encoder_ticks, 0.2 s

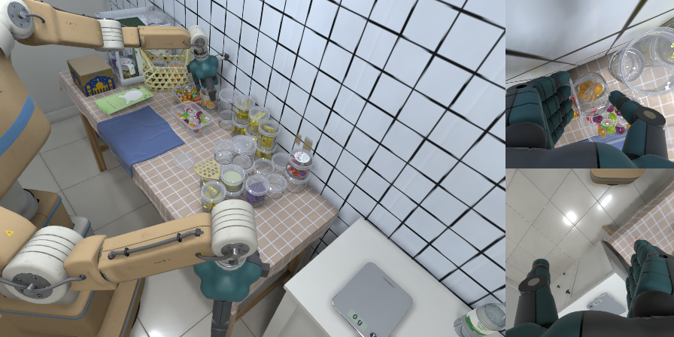R joints 57 16 61 19 -116 -81, 662 -241 296, 0 0 -100, 0 100 0, 156, tips 0 -96 181, 43 93 184, 14 93 184, -14 93 184, -43 93 184. L joints 18 59 55 -129 74 -90, 479 746 152, 17 17 -97, 42 -90 -8, 73, tips 0 51 180, 43 -47 184, 14 -47 184, -14 -47 184, -43 -47 184. Torso joints 600. Camera 654 -507 990, 5 68 -73, 99 6 13
2692,2234,2747,2261,728,1130,156,0,-96,181,43,93,184,14,93,184,-14,93,184,-43,93,184,2257,2721,2669,580,2893,1030,73,0,51,180,43,-47,184,14,-47,184,-14,-47,184,-43,-47,184,600

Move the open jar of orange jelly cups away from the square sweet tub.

2692,2234,2748,2261,727,1130,156,0,-96,181,43,93,184,14,93,184,-14,93,184,-43,93,184,2254,2724,2677,583,2896,1033,58,0,26,176,43,-35,182,14,-34,182,-14,-34,182,-43,-35,182,600
